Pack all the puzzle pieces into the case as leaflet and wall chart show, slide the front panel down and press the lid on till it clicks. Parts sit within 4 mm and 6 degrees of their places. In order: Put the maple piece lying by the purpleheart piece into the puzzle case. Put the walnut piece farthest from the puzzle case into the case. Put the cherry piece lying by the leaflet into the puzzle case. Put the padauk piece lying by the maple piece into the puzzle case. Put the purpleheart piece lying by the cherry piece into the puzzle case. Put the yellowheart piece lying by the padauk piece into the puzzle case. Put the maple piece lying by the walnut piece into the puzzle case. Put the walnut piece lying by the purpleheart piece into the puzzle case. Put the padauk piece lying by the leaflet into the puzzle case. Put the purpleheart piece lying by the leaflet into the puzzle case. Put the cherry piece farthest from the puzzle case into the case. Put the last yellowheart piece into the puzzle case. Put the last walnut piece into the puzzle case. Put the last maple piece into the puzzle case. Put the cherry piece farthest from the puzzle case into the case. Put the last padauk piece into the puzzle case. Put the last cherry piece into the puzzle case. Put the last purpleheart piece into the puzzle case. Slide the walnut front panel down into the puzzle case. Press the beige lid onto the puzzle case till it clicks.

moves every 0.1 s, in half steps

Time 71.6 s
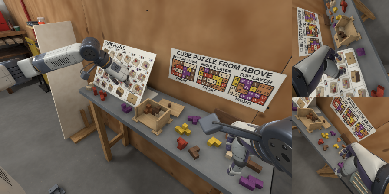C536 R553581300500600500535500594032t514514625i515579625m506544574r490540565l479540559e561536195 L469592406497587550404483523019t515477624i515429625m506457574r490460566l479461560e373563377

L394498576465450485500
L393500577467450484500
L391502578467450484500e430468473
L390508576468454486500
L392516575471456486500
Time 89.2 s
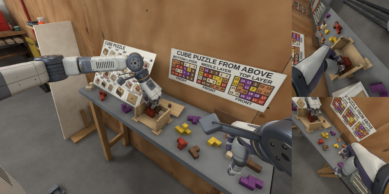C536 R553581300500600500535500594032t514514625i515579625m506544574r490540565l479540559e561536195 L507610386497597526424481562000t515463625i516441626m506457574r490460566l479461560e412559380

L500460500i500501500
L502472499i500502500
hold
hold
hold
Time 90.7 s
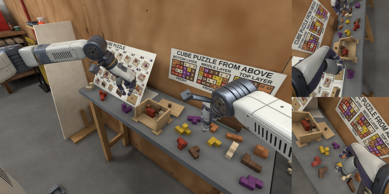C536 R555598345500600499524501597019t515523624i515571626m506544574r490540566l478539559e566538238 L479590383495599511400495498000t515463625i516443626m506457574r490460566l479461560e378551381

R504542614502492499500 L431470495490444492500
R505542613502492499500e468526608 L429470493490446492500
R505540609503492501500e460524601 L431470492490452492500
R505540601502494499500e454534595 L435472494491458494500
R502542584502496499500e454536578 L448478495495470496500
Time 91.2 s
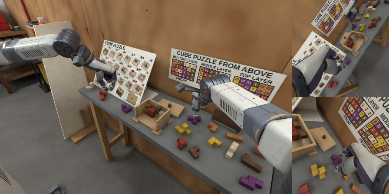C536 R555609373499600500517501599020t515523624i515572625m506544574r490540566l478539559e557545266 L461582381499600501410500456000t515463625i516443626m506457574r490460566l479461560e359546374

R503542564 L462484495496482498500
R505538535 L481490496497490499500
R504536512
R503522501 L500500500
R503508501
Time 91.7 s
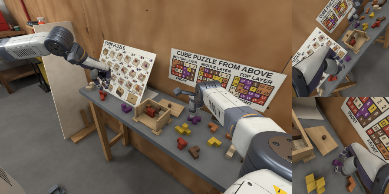C536 R556617380500600500517500599020t515523624i515572625m506544574r490540566l478539559e551552275 L458581380500600500413500450000t515463625i516443626m506457574r490460566l479461560e354545372

hold
hold
R502514499500498500500 L500500500
R504528499t500504500i500495500
R502532499
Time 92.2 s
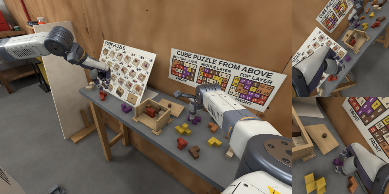C536 R556621380500600500516500599017t515525624i515569626m506544574r490540566l478539559e550554275 L458581380500600500413500450000t515463625i516443626m506457574r490460566l479461560e354545372

R500524500t500504500i500495500
R500514500t500503501i500495500
R500506500t500503500i500495500
Rt500504500i500495500
Rt500505500i500494500
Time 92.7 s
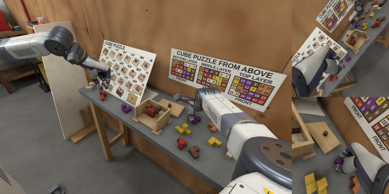C536 R556623380500600500516500599008t515529624i516562626m506544574r490540566l478539559e550556276 L458581380500600500413500450000t515463625i516443626m506457574r490460566l479461560e354545372

Ri500496500
Rt500503499i501495498m500500499
R500498500t500506498i501493497m500500497r500500497l501501498
R500478500
R497452499500498500500t501509498i501492498m500500497r500500497l501501497
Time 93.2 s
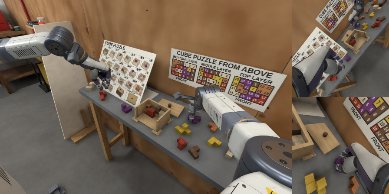C536 R556620380500600500516500599007t515530624i516560625m506544572r490540563l479539557e550555275 L458581380500600500413500450000t515463625i516443626m506457574r490460566l479461560e354545372

R489432498500486500500m500500497r500500497e512462489
R475424495500474500500t501508498m500500497l500500498
R453426491500462500500m500500497r500501497l500500498
R434438490500452500500
R420456487500444500500m500500497l500501498
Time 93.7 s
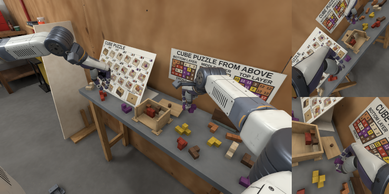C536 R545603378500600501485499599007t515530624i516560626m507544568r490541560l479540554e553548273 L458581380500600500413500450000t515463625i516443626m506457574r490460566l479461560e354545372

R412476486500442500500
R407490485498442501500r500501499
R408496486498444501500e486510519
R405498486498446501500e483510521
R405500486500448500500e482512523
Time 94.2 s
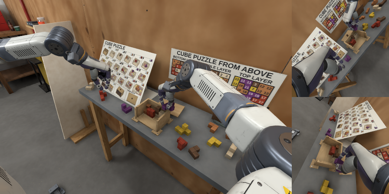C536 R521600374500600500438500578007t515530624i516560626m507544566r490542559l478541553e551550276 L458580380500600500413500450000t515463625i516443626m506457574r490460566l479461560e354545372

R415504486500458500500e483508521
R426510488498468501500
R455520492498480501500
R481530496
R497522499
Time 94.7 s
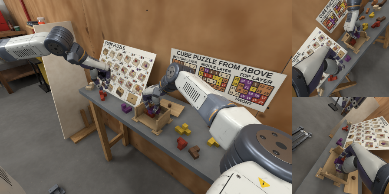C536 R508605372500600500423500564007t515530624i516560626m507544566r490542559l478541553e547553280 L458581380500600500413500450000t515463625i516443626m506457574r490460566l479461560e354546372

hold
hold
R500500500
R500500500502500499500
R499500498508500494500
R496502498513502491500
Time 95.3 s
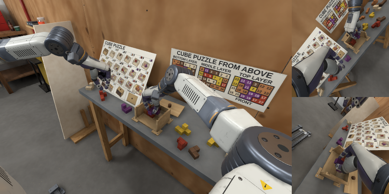C536 R507605372503600503423500564007t515530624i516560626m507544566r490542559l478541553e547554279 L458581380500600500413500450000t515463625i516443626m506457574r490460566l479461560e354546372

R497504499510502493500
R498508501
R500522500
R498534501
R500538500
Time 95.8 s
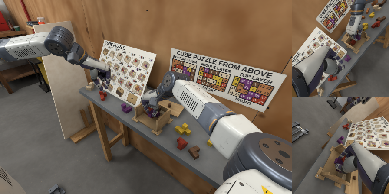C536 R507611372505600506424500565007t515530624i516560626m507544566r490542559l478541553e548556278 L458581380500600500413500450000t515463625i516443626m506457574r490460566l479461560e354546372

R500538500
R500538500e496514501
R499538498
R500532500
R500528500
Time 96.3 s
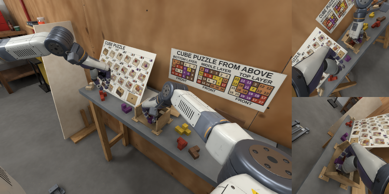C536 R507620372505600506424500565007t515530624i516560626m507544566r490542559l478541553e547560278 L458581380500600500413500450000t515463625i516443626m506457574r490460566l479461560e354545372

R499518506
R498506511
hold
hold
hold
hold
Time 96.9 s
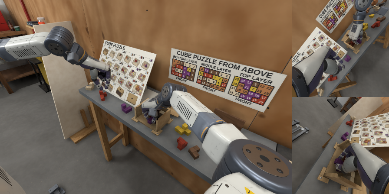C536 R507621373505600506424500565007t515530624i516560626m507544566r490542559l478541553e545562279 L458581380500600500413500450000t515463625i516443626m506457574r490460566l479461560e354545372

Rt500504499i500496499
Rt500499500i500499500
Rt500498500i500502500
R500496500t500496500i500504500
R500484500t500496500i500505500
R500470500t500498500i499505500m500500501r500500501l500500501
R500460500t500501500m500499505r500500503l501498503
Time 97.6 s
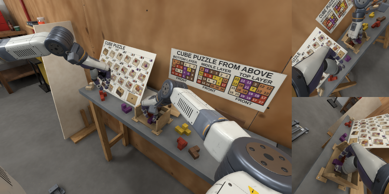C536 R507617373505600506424499565015t515525625i515566626m507544566r490541559l478541553e546560279 L458581380500600500413500450000t515463625i516443626m506457574r490460566l479461560e354545372

R500460500t500501500r500500504
R500474500t500501500m500500505l501498503
Rr500500502l500500502
Rr500500502l500500502
Rm499500502r500500502
R500496500t499496500i500504500l500500502
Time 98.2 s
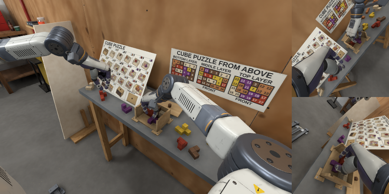C536 R507613373505600506424500565014t515526625i515568626m506543573r490541564l479538558e547558279 L458581380500600500413500450000t515463625i516443626m506457574r490460566l479461560e354545372

R500476500m500500502r500499501
R506456498t500497500r500499501e508472497
R536454489498504501500r500499501e519470482
R568466479497510502500e527482469
R596486470496514505500e534492454
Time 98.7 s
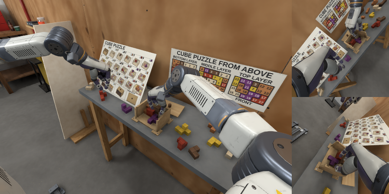C536 R516604370504600505427500568020t515523625i515571626m506543574r490540566l479539559e550553275 L457581380500600500413500450000t515463625i516443626m506457574r490460566l479461560e354545372

R609500468496518505500
R611508467495518503500
R605512469495518503500
R587518474495514503500
R567524480497510502500
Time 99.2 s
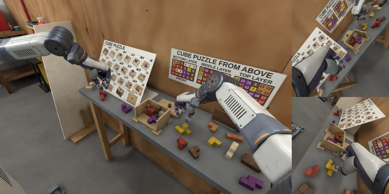C536 R542607362500600501438500578020t515523625i515571626m506543574r490540566l479539559e557555264 L458580380500600500413500450000t515463625i516443626m506457574r490460566l479461560e354546372

R536532489498504501500
R515534497
R502522499
R500508500
R500500500
hold
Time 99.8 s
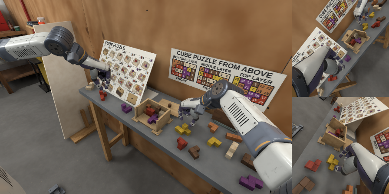C536 R545612361500600500438500579020t515523625i515571626m506543574r490540566l479539559e557558263 L458581380500600500413500450000t515463625i516443626m506457574r490460566l479461560e354546372

R500502500
R500514500e499498503
R500526500t500506500i500493500
R500528500500502500500
R500524500t500506500i500493500
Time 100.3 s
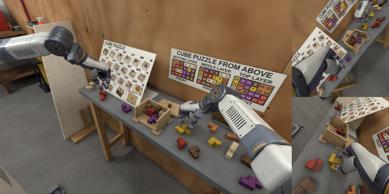C536 R546617361500600500439500579012t515528625i515566626m507543574r490540566l479539559e556559264 L458581380500600500413500450000t515463625i516443626m506457574r490460566l479461560e354545372

R500514500t500505500i501493500
Rt500504500i501493500
Rt500504500
Rt500504499i501494498m500500499
R500502500t500507498i501492497m500500497r500500497l501501498
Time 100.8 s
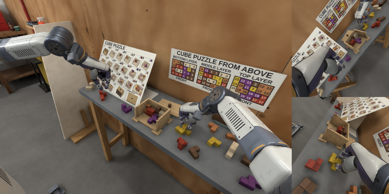C536 R546618361500600500439500579007t515530625i516561626m507543574r490540566l479539559e556560264 L458581380500600500413500450000t515463625i516443626m506457574r490460566l479461560e354545372

hold
Rt501510498i501491498m500500497r500500497l501500497
Rt501509498m500500497r500500497l500500498
R500488500m500500497r500500497l500500498 L513500501496504498500t500511500i499489499
R500466500 L534500503491508494500t500514500i499486499
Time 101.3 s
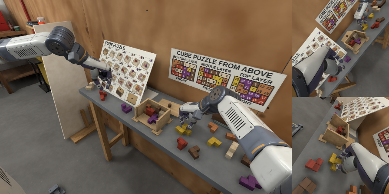C536 R545617361500600500439500579007t515530625i515561626m507544569r490540561l479539555e556560264 L459581380501600498412500452007t515469625i515438626m506456574r490460566l479461560e355546372

R494448502507504500500m500500497r500501498l500501498 L555500506482514488500
R481444501517510500500 L569502508476520483500
R468446500527516501500 L577502510468526478500
R457450498534522500500m500501498r499501499l500501499e527484437 L579504509464528476500
R453458499540524501500 L575504509464528476500
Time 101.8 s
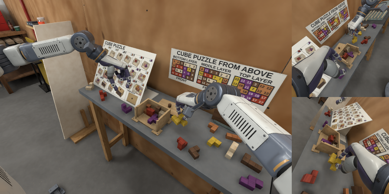C536 R538603362502598521450483585007t515530625i515560626m507544566r490541559l478541553e561555254 L479581381514595471405505471020t515477625i515429625m506456574r490460566l479461560e366550377

R453464499540524501500 L567504509467526477500
R456470499540522501500 L560502509468522478500
R453472499537520501500e500542466 L559502508471522479500e563532510
R453474499536520502500e487590470 L558504506472522481500
R455472502536522502500e471620479 L561504507475520481500
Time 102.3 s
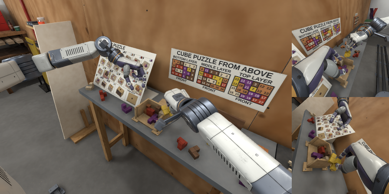C536 R526594363508585552467454582007t515530625i515560626m507545565r490542558l478541553e563563243 L495581382521579443402517488020t515477625i515429625m506456574r490460566l479461560e384559380

R455470502537522501500e454632486 L565506506474520484500
R453468503536522499500 L566506508477518484500
R461472503529520499500 L557504504482514488500
R471480503520514501500 L538502503487508492500
R482488503 L520500501
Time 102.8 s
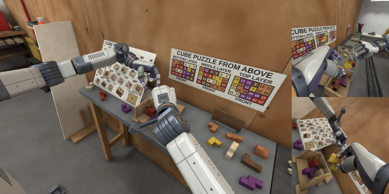C536 R516587364517570569479434572007t515530625i515560626m507545565r490542558l478541553e551589242 L509581383521566428404527497020t515477625i515429625m506456574r490460566l479461560e405566379

hold
hold
hold
L502510492
L504522481
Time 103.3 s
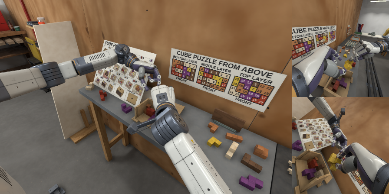C536 R516587365517570569479434572007t515530625i515560626m507545565r490542558l478541553e550590243 L509583382521566428404527497020t515477625i515429625m506456574r490460566l479461560e406567379

L506530474497500499500
L507528471t500494500i500504500
L508524473
L505518479t500494500i500504500
L503510491t500495500i500504500
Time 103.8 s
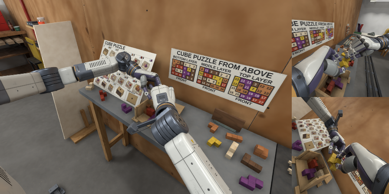C536 R516587365517570569479434572007t515530625i515560626m507545565r490542558l478541553e550590243 L511589376521565427404527496011t515471625i515433625m507457574r490460566l479461560e404571378

L501502497t500495500i500504500
Lt500495500i500504500
Lt500495500i501505500
Lt500497499i500503499l500500499
Lt501493498i501506498m500500497r500500497l500500497
Rt501507498i501494498
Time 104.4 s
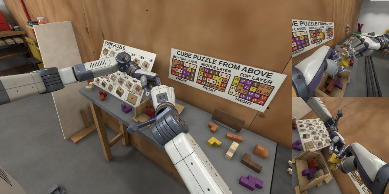C536 R516587365517570569479434572007t515530625i515560626m507545565r490542558l478541553e550590243 L511589376521565427404527496006t515467625i515436625m507456574r490460565l478461559e404572378

Rt500502499i500498499 Lt500492498i501508499m500500497r500500497l501500497
R499498498t500499500i500501500 Lm500500497r500500497l501499498
Rt500497500i500503500 Lm500500497r500500497l501499498
R499496496t500495500i499505500 Li501507498m500500497r500500497l500500498
R496484483t500492499i499509499m500499503r500499503l500499502
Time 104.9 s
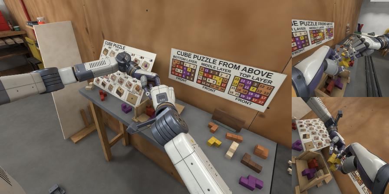C536 R516586364517570569479434572012t515527625i515564626m507545565r490542558l478541553e550590242 L511589376521565427404527496006t515467625i515437626m507456569r490460561l479460555e404572378

R493468466500502500500t500495500i500507500m500499504r500499505l500498503 Lt501492498m500500497r500499498l500499498
R497454443492506503500t500499500i500503500m500500503l500499502
R508450424482512510500t500502500m500500502r500500504l500500502
R529460409474518515500m500500502l501500502 L504500502510508500500
R553480400466522518500r500500502e541436440 L508500504522514500500
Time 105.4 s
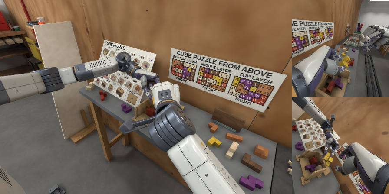C536 R518576348518578560489441580018t515524624i515570626m507544570r490540565l478540557e556583235 L511589376520567428404527499006t515467625i515436626m507456566r490459559l479459553e405571378

R567496400462524519500m499500502l501500502e539430429 L511498505533522499500
R575502402459526521500m499500502r500500501 L509498503540526499500
R576508403457526522500m500500502l500500501 L508498504543530499500
R577510408457526522500m500500502l500499501 L507500503546530500500
R577512410460526520500m500500502 L507500503548530499500e528458505
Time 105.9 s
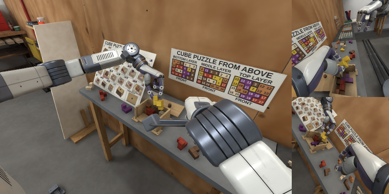C536 R536578321511596526517473595017t515524624i515570626m506544572r490540566l478539559e563567216 L513590378506588453408523530006t515467625i515436626m507456566r490459559l479459553e414563378

R573512415465524520500m500500502 L507500503548532499500
R564510424471518515500 L507502500545532498500
R553508436478512510500 L506504498543528499500
R540506453486510507500 L503506501538524498500
R528504466491506504500 L503510501530520498500
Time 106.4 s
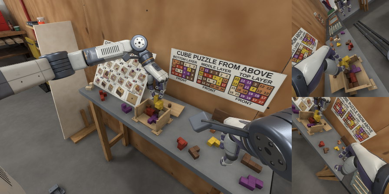C536 R551580302501600502534498594017t515524624i515570626m506543574r490540566l478539560e562559201 L514591380500600490420506559006t515467625i515436626m507456566r490459559l479459553e419556379

R513502484 L502518499519512499500
R505502494 L500524500510506500500
L500518500
hold
L500500500
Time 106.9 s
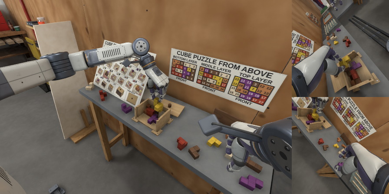C536 R553581299501600500534500594017t515524624i515570626m506543574r490540566l478539560e562558199 L514595380500600500424500565006t515467625i515436626m507456566r490459559l479459553e420556379

hold
hold
L498504501496498498500
L497508502493498497500
L497520502495498496500
L498532501t502493498m500499500r500499499
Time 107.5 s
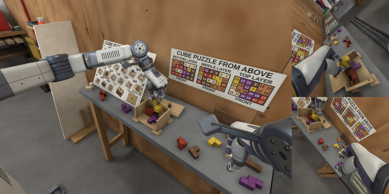C536 R553581299501600500534500594017t515524624i515570626m506543574r490540566l478539560e562558199 L514598380502600496423504563006t515467625i515436626m507456566r490459559l479459553e419558379

L499538498
L500536500
L501526502
L502518503
L504522502
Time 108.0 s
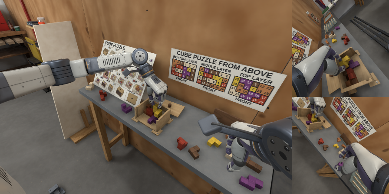C536 R553581299501600500534500594017t515524624i515570626m506543574r490540566l478539560e562558199 L514606380502600497423504563006t516467625i515436626m507455566r490458558l479459553e419562378

L503530501
L500528500e502506499
L498520501
L497512502
L495506503
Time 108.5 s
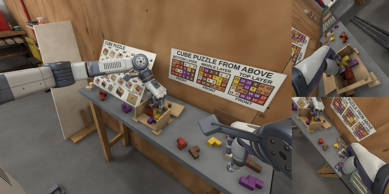C536 R553581299501600500534500594017t515524624i515570626m506543574r490540566l478539560e562557199 L514611381502600497423504563006t516467625i515436626m507455566r490458558l479459553e419564377

hold
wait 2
Lt500497499i500504499
L498498501t500499500i500500501
Lt500502500i500498500
L500496500t500504500i500496500
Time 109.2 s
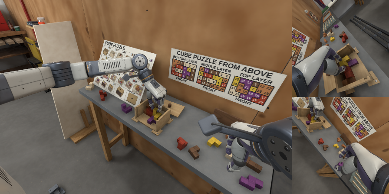C536 R553581299501600500534500594017t515524624i515570626m506543574r490540566l478539560e562557199 L513611381502600497423504563008t516468625i515435627m507455566r490458558l479459553e418564377

L500484500t500507500i500496499m500500502r500500502l500500502
L500470500t500505500i500497499r500501504l500501502
L500460500i500500499m500500502l501503503
L500460500m500502504r499500503l500502503
L500472500t499500500i500501500m499501504r499500503l500501503
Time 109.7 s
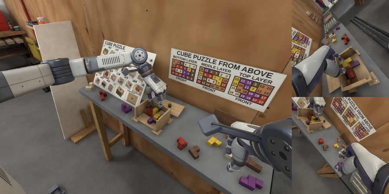C536 R553581299501600500534500594017t515524624i515570626m506543574r490540566l478539560e562557199 L513604381502600497423504563015t516474625i515432625m507456569r490459562l479461556e418561378

Lm499500505r500500502
Li500501500m500500502r500500502l501500502
Lm500500502r500500502
R502502503t500498500i500501499 L498498501m500500502l500500501
R513510515500492500500 L487486502500494500500r500501501
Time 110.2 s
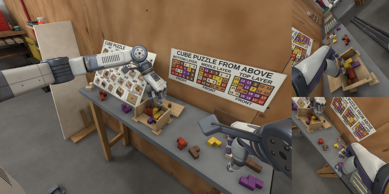C536 R553581300501600500534500594018t515524624i515570626m506543574r490540566l478539560e562558199 L513602381502600497423504563014t515474625i515432625m506457573r490459565l479461559e418561378

R527522528500482500500t500499500 L469472504501488502500
R538532541500468500500i500501500 L440468508501476502500
R544536550500458500500 L416472509498466501500e389482519
R548536552500450500500 L399476509498454501500
R548536552500448500500 L395474510498448501500
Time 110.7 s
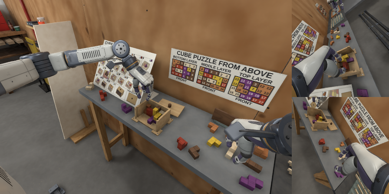C536 R563589310500600500505500600019t515522624i515571625m506544574r490540566l478539560e563563207 L496595383502600498409503542014t515474625i515432625m506457574r490460566l478461559e396557382

R546536549502446499500 L398476510501446502500
R546538549502444499500 L402476510501444502500
R549538549500444500500 L406476509499442503500
R550538551500444500500 L409478509498442501500
R548540552501446497500 L409478509498442501500
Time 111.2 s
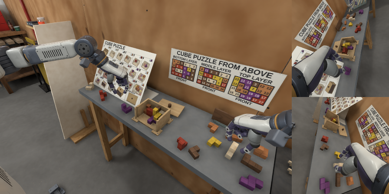C536 R575598323499600500456500590019t515522624i515571625m506544574r490540566l478539560e563569228 L471589385502600499400502492014t515474625i515432625m506457574r490460566l478461559e365551377

R547540550501452497500 L409478509499444503500
R541542542501460497500 L408476511499444503500
R533544533500470500500 L405476510499444503500
R521544520499482498500 L400474511501446502500
R510536508 L400474511501450502500
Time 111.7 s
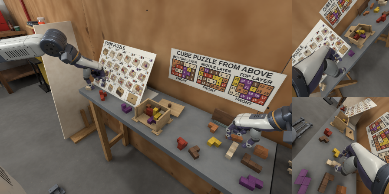C536 R584609333499600500430499571019t515522624i515571625m506544574r490540566l478539560e559567252 L446583388501600500417501444014t515474625i515432625m506457574r490460566l478461559e343545364

R502522499 L411476508499458503500
R501508497502500499500 L424480506499468503500
L446488506498478501500
L460492506500486500500
L478496503
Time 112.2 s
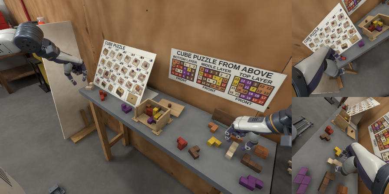C536 R585612333500600500429500571019t515522624i515571625m506544574r490540566l478539560e559568252 L428578390500600500435500424014t515474625i515432625m506457574r490460566l478461559e331540353

hold
L500500500498500501500
hold
hold
R501514502
